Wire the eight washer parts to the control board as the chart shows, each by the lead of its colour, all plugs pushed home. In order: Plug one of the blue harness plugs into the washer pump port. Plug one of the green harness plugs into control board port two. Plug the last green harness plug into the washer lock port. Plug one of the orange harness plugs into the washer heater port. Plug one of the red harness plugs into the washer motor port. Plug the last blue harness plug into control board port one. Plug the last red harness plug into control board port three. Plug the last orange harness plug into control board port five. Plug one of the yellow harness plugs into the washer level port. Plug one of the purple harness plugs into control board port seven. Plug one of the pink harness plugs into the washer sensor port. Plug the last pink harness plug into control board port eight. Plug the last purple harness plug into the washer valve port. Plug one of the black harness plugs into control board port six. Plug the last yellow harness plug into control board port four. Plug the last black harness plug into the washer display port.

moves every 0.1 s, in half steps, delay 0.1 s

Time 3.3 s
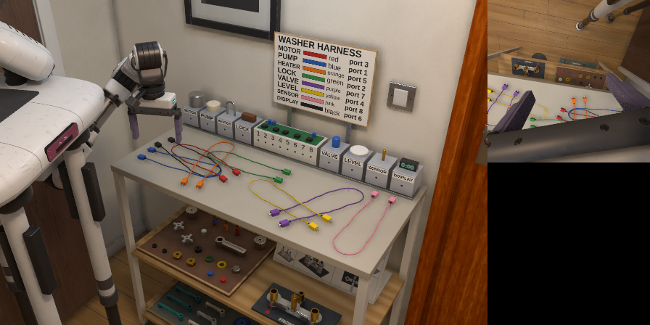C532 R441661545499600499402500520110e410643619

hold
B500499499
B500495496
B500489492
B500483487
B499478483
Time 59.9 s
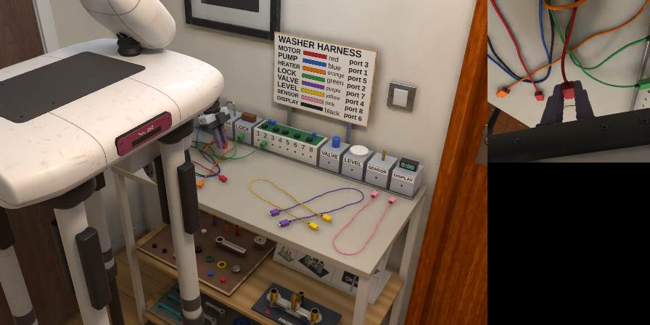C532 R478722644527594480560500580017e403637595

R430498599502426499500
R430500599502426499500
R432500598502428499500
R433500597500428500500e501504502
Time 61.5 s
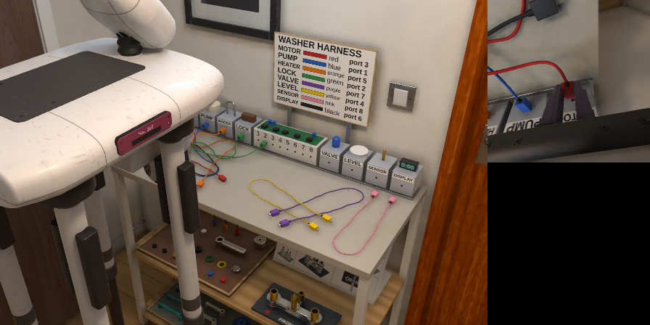C532 R438729705519594529418500557017e412647603

R500504500
hold
hold
hold
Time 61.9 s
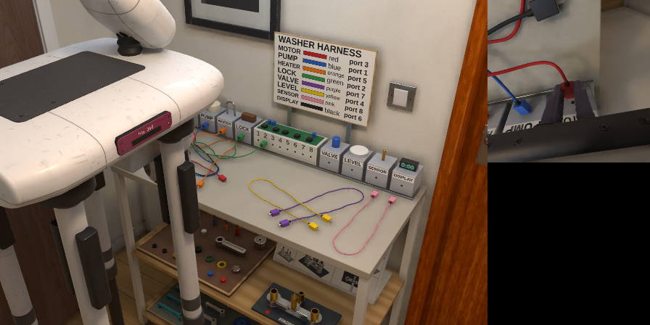C532 R438729705519594529418500557017e412648603

R504500502502500499500
R506502505503500498500
R507502507503500498500
R506502508
R507500510502500499500
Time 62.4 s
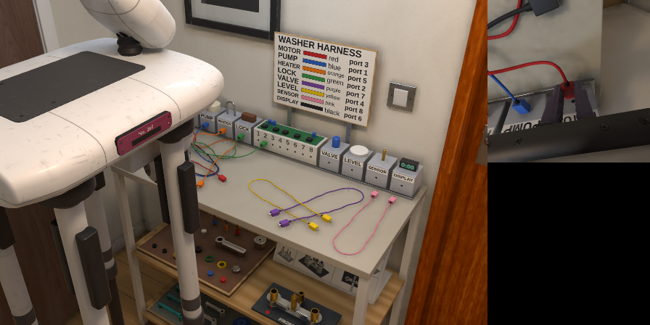C532 R439730706520593530417500557017e413648604

R507500510
R507500510
R506500508
R506500508
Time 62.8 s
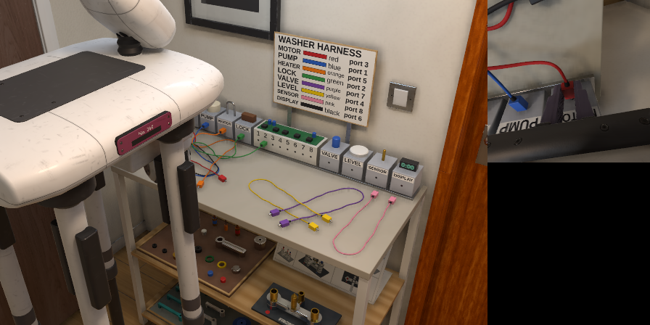C532 R440730708520593531417500556017e415650605

R508500509
R510502510
R511502512
R512502514
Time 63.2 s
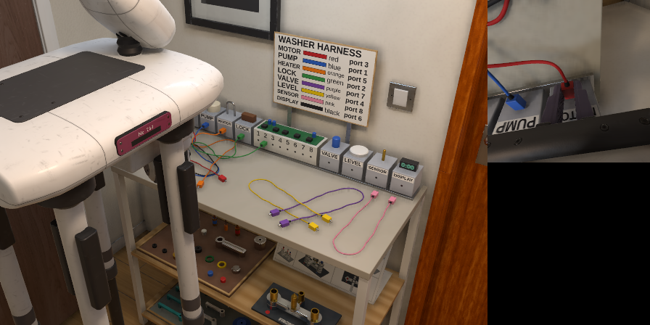C532 R441730709520593530417500556017e417651606

R513500515
R512500514
hold
hold
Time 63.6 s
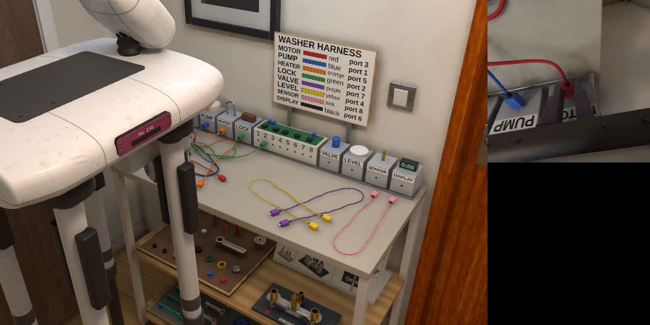C532 R442730710520593529417500556017e418652606

R505500504
R502502499503500498514
R501502497502500499507
hold
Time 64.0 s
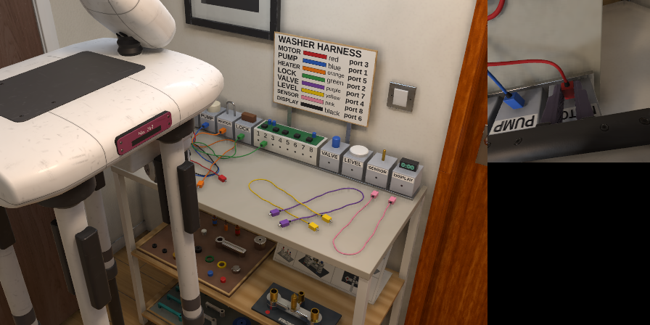C532 R442730710521593531417500556017e417651606

R503500498
hold
hold
hold
R496494498
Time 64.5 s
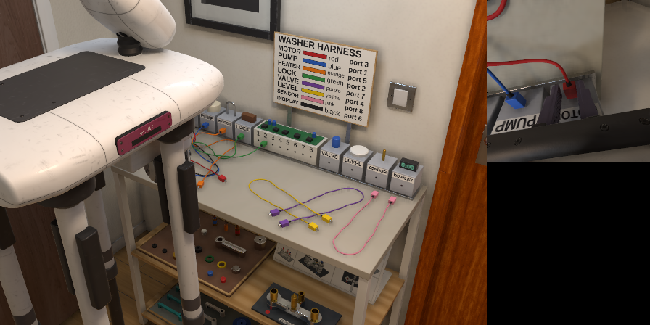C532 R442730710521593530417500556024e417651606

R493486493
R488472486500502500500
R483464475498506501506
R477462460492518506500
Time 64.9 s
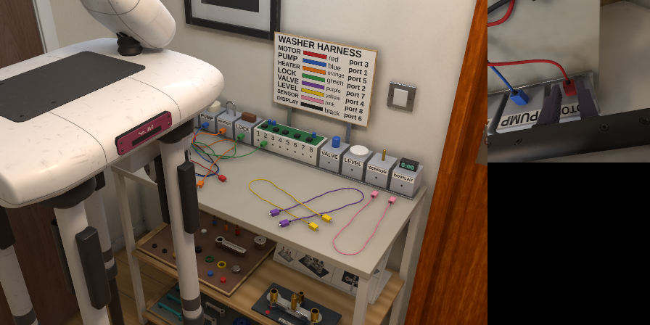C532 R440725707521593530418500558024e413647604

R469468444486530512500
R461480430480546521500
R455492417475558527500
R454500408474568533500e478484481
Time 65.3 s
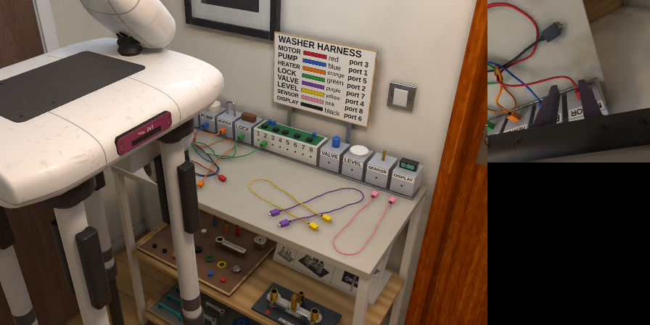C532 R432720693514598513439499579030e409640600

R450502403477572538500e465482473
R449502401484572540500e453476464
R447498403488572542500e449472458
R450498403493572543500e439478447
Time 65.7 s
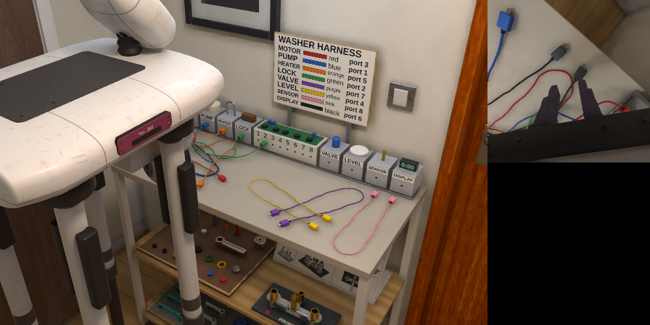C532 R423720677493600500478498598030e403637595

R453500406499570544500e434484439
R454508408504566541500e427498433
R457512416505560535500e428510431
R466520429507546527500e445508441
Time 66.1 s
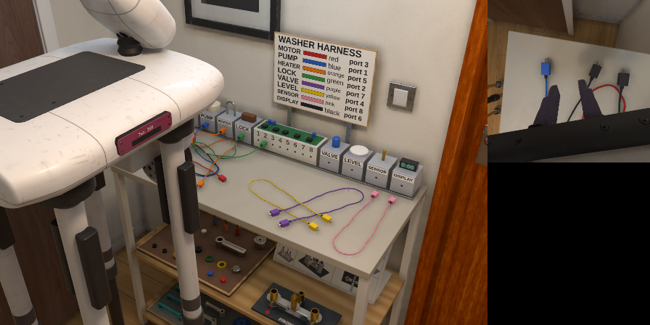C532 R412721656464592513531499595030e385634579

R475524447506534520500e465498456
R486522466505520511500
R491518480502510506500
R496510491
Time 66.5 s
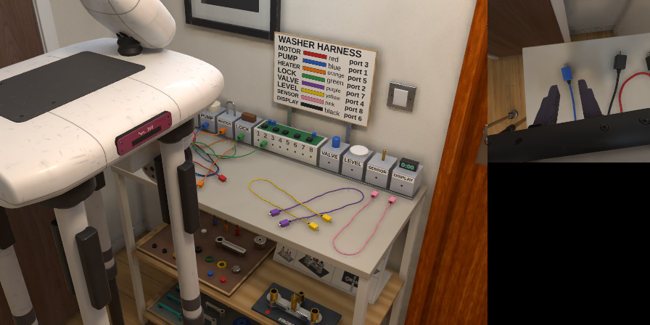C532 R409725648458588523547499588030e380634573

hold
hold
R497506502
R495514506
R488526511500498500500
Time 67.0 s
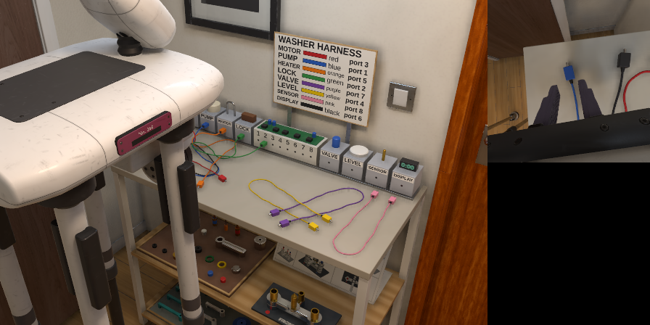C532 R408726648458588523547500588030e380635573

R482534512
R477540513500496500500
R477542513
R485532510
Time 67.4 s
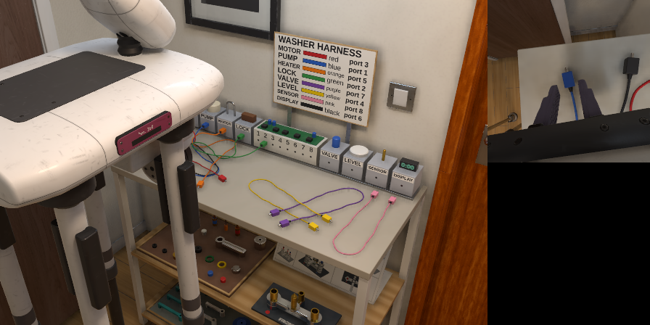C532 R405732650458588522546500589030e380639575

R490520507500498500500
R495508503
hold
hold
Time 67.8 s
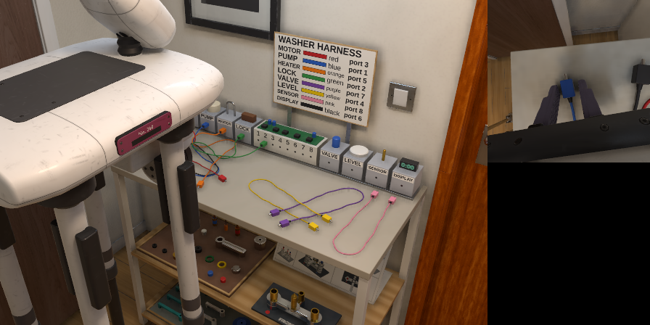C532 R402737652457588521545500590030e380642576

R500500500500500500470
hold
hold
hold
hold
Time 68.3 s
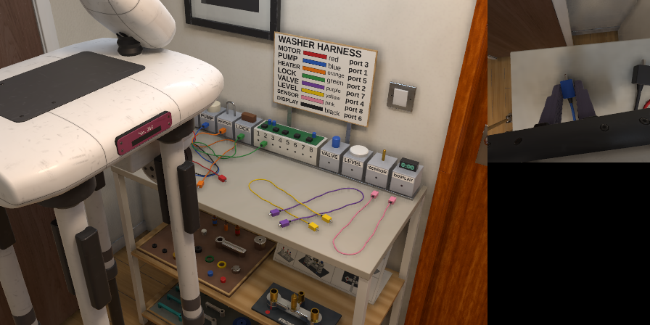C532 R402737652457588521545500590017e380642576

hold
hold
hold
hold
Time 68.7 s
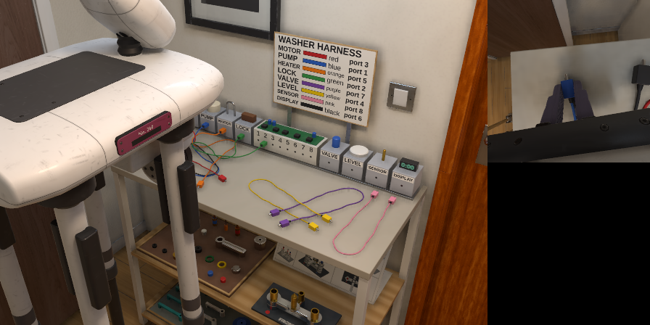C532 R402737652457588521545500590017e380642576

R502492499
R503480498
R506460498
R512446499500502500500
R524442500500508500500
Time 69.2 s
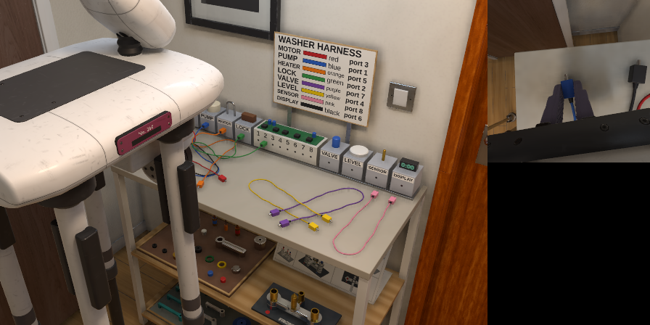C532 R403732651457588522545500589017e380638574

R542444500500516500500e502480492
R563456503500526500500e498500497
R582472506500536500500e503506508
R598486508500546500500
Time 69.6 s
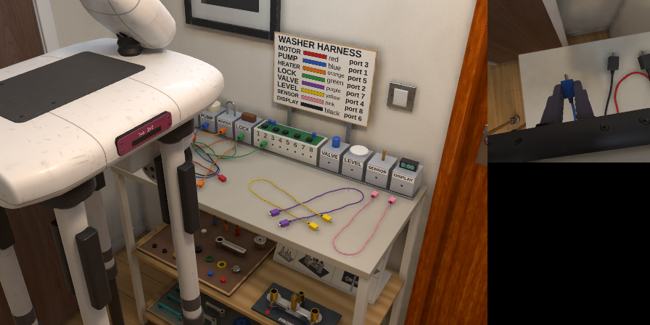C532 R413721652461588528557499582017e381636574

R607496507500554500500
R611500506500556500500
R614502507502556499500
R618500509502556499500
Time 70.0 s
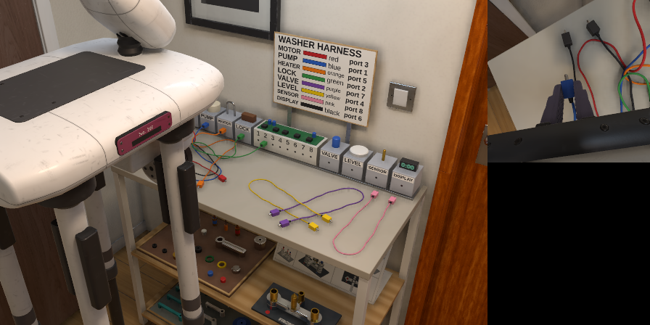C532 R435720653473588540583500556017e385636580

R618500509500556500500
R618498506500554500500
R617498504502554499500
R614496507502556499500
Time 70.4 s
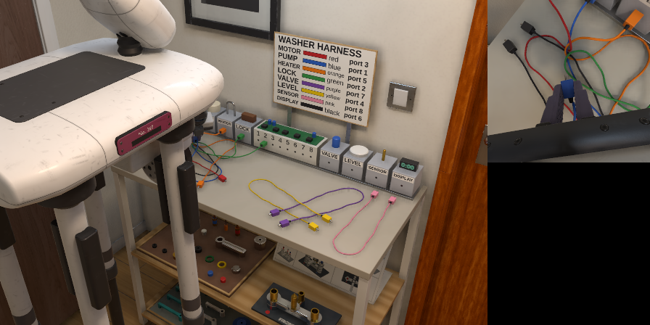C532 R460720655490587548598500520017e392638587

R612494508502556499500e540502533
R612494508502556499500
R613494505500554500500
R609498507500554500500
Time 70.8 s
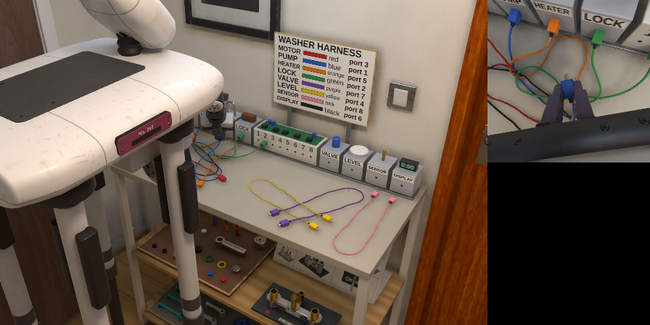C532 R483719656510587548598500481017e400639594

R603504509502550499500
R586518509502542499500
R566528508501532497500
R542536508499522498500
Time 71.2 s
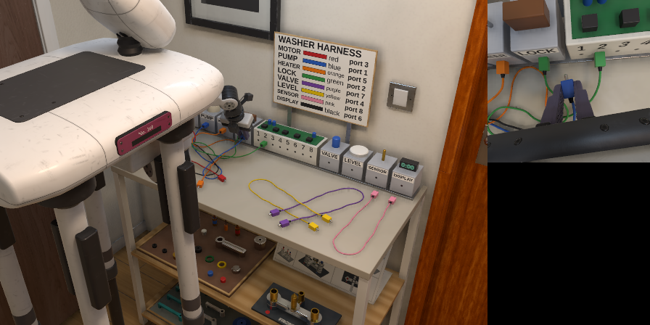C532 R503721658525587543587500450017e409644601

R523536509500512500500
R512530506
R505522504500502500500
R501512502
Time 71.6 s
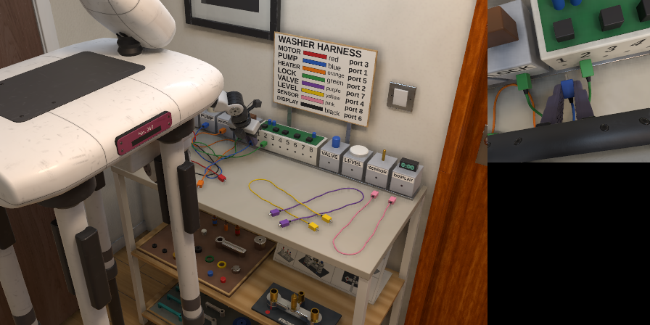C532 R508728659528587541582500443017e412648603

hold
hold
hold
R502500503
R505500507
